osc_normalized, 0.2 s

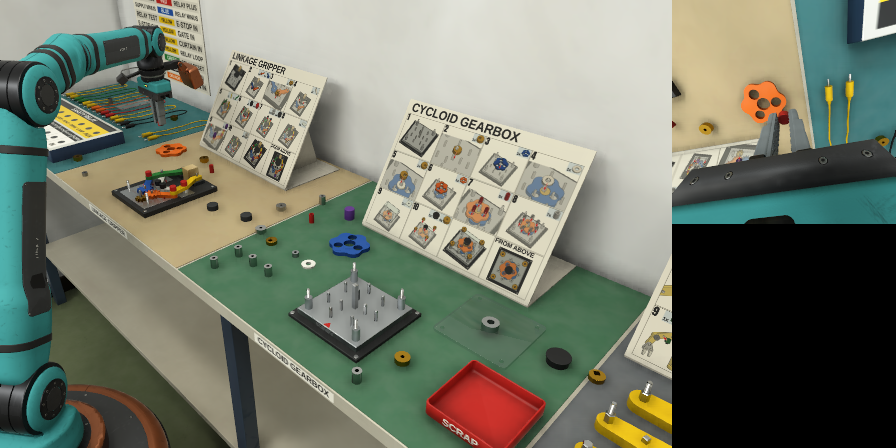R 814 249 940, 0 0 -100, 32 95 0, 15. Base. Camera -370 -927 1498, 77 39 -50, 45 -89 0

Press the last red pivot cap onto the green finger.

[-0.265, -0.212, 0.001, 0.000, 0.000, 0.000, 1.00, 0.000, 0.000, 0.000]
